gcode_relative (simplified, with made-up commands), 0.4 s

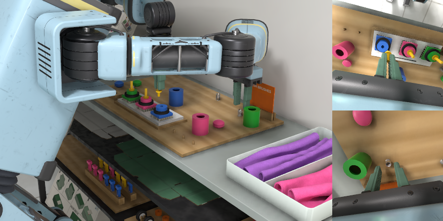R 605 -185 56, 0 0 -100, 0 100 0, 31. L 384 -67 124, 0 1 -100, 1 100 1, 6. Base. Camera -384 -1217 612, 52 76 -38, 82 -57 0

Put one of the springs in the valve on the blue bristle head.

T2 G91 G1 X1.1 Y-12.8 Z-16.2 A0.0 B0.0 C0.0 S0.5
